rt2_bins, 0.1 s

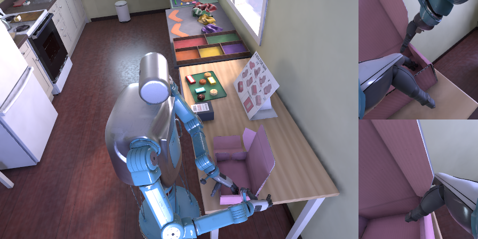R 533 -143 63, 5 86 -50, 95 -20 -24, 89, tips 12 0 125, 21 104 125, 4 104 125. L 375 -142 23, -2 -31 -95, -100 0 2, 96, tips 15 12 123, 21 -105 124, 4 -103 126. Base. Camera 314 -747 1166, -14 70 -70, 99 10 -9

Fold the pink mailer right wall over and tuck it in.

0 128 128 128 128 128 128 55 128 127 128 128 128 128 128 128 128 128 128 128 128 128 128 0 128 128 128 128 128 128 128 128 128 128 128 128
